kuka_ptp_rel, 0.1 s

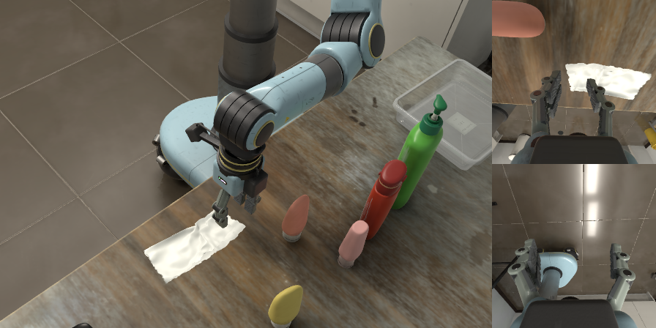R joints 55 0 28 0 -81 0, 628 -241 758, 0 0 -100, 0 -100 0, 104. L joints 26 29 78 28 -103 87, 490 449 806, 0 -2 -100, 100 4 0, 43. Torso joints 450. Camera 877 803 1576, -48 -42 -77, -72 69 7

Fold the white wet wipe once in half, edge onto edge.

R: PTP_REL {A1 0.06, A2 -0.01, A3 -0.13, A4 -0.01, A5 0.06, A6 0.01}
L: PTP_REL {A1 -0.15, A2 -0.02, A3 -0.33, A4 0.05, A5 0.31, A6 0.00}
L: GRIP(34.1)
